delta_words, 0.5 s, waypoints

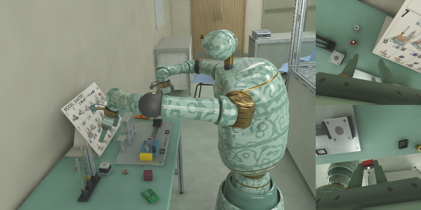R 33 597 1477, 20 98 0, 3 0 100, 27. L -306 581 1095, -44 90 0, -2 -1 100, 50. Base. Camera 704, -3 37 93, 100 8 0

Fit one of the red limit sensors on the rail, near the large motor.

R left 26 down 19 near 122 cw 5 close 9 L left 49 down 74 near 62 ccw 20 tipright 2 B500500500
